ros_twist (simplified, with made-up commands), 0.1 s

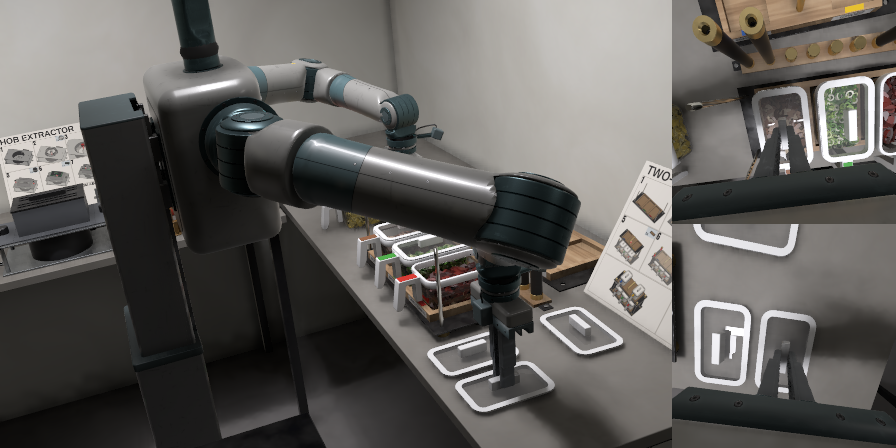R 425 -319 28, 0 0 -100, -1 -100 0, 13. L 490 216 123, 0 0 -100, 0 -100 0, 13. Base. Camera -117 -1295 820, 25 89 -39, 94 -32 -12

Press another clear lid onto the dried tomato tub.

right_twist: {linear: {x: 0.000, y: 0.000, z: 0.000}, angular: {x: 0.00, y: 0.00, z: 0.00}}
right_gripper: {position: 0.000}
left_twist: {linear: {x: 0.002, y: 0.002, z: 0.029}, angular: {x: 0.00, y: 0.00, z: 0.00}}
left_gripper: {position: 0.000}
cmd_vel: {linear: {x: 0.000, y: 0.000}, angular: {z: 0.00}}
